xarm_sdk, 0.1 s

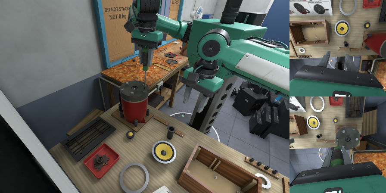R 579 48 379, 0 1 -100, 54 -84 0, 29. L 506 284 297, 0 0 -100, 20 -98 0, 50. Base. Camera 837 516 602, -39 -69 -61, -88 46 4
right.set_servo_cartesian([579.0, 47.8, 379.1, -179.8, -0.3, 32.6])
right.set_gripper_position(224)
left.set_servo_cartesian([505.6, 283.7, 296.9, -180.0, 0.0, 11.4])
left.set_gripper_position(388)
base.move(0.0, 0.0, 0.0)

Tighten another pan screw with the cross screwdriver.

right.set_servo_cartesian([584.0, 52.7, 374.2, -179.8, -0.3, 32.6])
right.set_gripper_position(0)
base.move(0.0, -0.1, 0.0)
